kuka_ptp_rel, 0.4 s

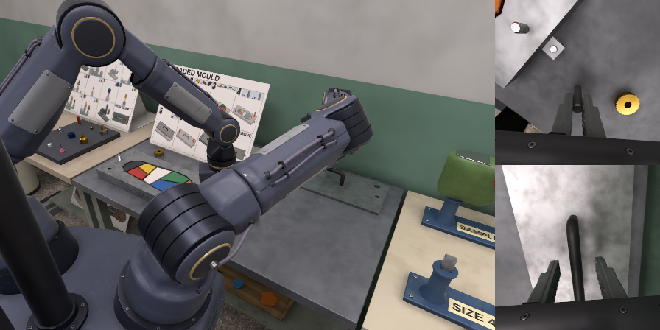R joints 31 66 41 46 -58 78 -72, 631 -392 844, 0 0 -100, 96 -29 0, 44. L joints -60 62 -19 89 5 46 67, 371 -146 850, 0 0 -100, 39 -92 0, 11. Torso joints 506. Base. Camera -252 -375 1391, 82 22 -53, 27 -96 1

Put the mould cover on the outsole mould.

R: PTP_REL {A1 0.04, A2 -0.01, A3 -0.13, A4 0.13, A5 -0.05, A6 -0.10, A7 0.04}
R: GRIP(5.8)
L: GRIP(0.0)
